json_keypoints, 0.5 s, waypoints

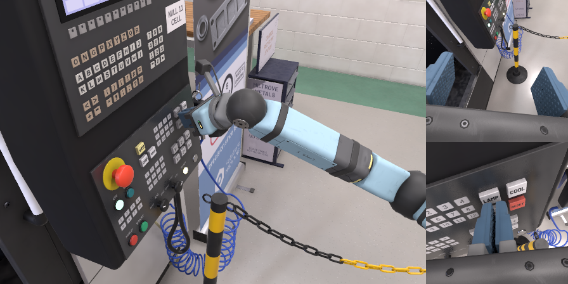R 729 -573 1271, 86 -20 -46, -21 -98 4, 3. L 507 113 1509, 32 -90 -31, -90 -19 -39, 94. Camera 411 -2 1683, 33 -74 -59, -91 -41 0
{"right": {"points": [625.0, -549.0, 1326.7, 730.9, -561.8, 1270.5, 726.1, -584.3, 1271.4]}, "left": {"points": [468.4, 220.7, 1546.1, 455.6, 102.7, 1486.5, 558.2, 123.9, 1531.3]}}

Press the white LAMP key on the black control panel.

{"right": {"points": [633.9, -550.0, 1326.4, 740.4, -560.2, 1270.5, 735.1, -586.1, 1271.4]}, "left": {"points": [466.9, 220.3, 1546.8, 454.2, 102.3, 1487.2, 556.8, 123.6, 1532.1]}}
